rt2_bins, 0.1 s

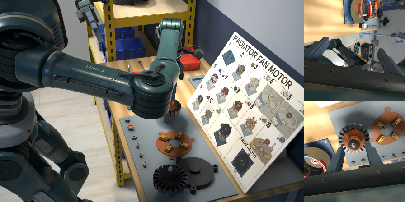R 448 -130 122, 0 -1 -100, -2 -100 1, 46. L 289 247 178, 19 -79 -59, -24 -62 75, 110. Base. Camera 139 -965 711, 24 78 -57, 96 -29 1

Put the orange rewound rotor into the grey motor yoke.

0 128 128 126 128 128 128 147 128 128 128 128 128 128 0 128 128 128
